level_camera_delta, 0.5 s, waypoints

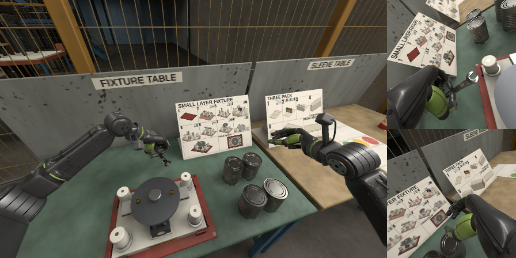R 305 346 405, -60 57 55, 68 0 74, 23, tips 15 28 124, 24 66 126, 6 65 125, -10 41 66, -21 39 59. L -142 440 408, -1 100 0, -78 -1 -62, 2, tips 18 -33 107, 19 -57 109, 7 -43 65, -10 -41 58, -21 -41 52. Base. Camera 584, 0 60 80, 100 0 0

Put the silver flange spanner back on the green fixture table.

R500500500500500500501t500500500i500500499m501500500l499500500 L447519521501431500498t500496497i501504498m500500500r500501500l500500500 B500500500
